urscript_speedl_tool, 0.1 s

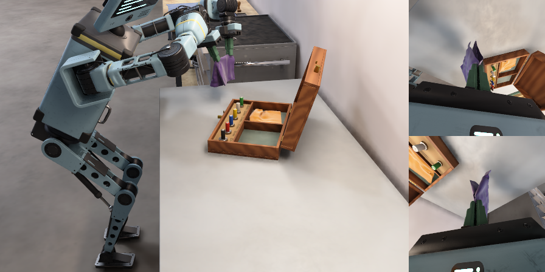R 30 597 1837, 38 92 8, -76 27 59, 2. L 89 597 1913, 2 92 -39, 76 -27 -59, 2. Base. Camera 794, -2 47 88, 100 4 0

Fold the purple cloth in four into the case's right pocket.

speedl(in_tool([-0.012, -0.062, 0.001, 0.06, -0.13, -0.40]), a=5) # right
rq_move(255) # right
speedl(in_tool([0.007, 0.031, -0.018, -0.29, 0.14, -0.32]), a=5) # left
rq_move(255) # left
set_base([0.000, 0.000, 0.00])
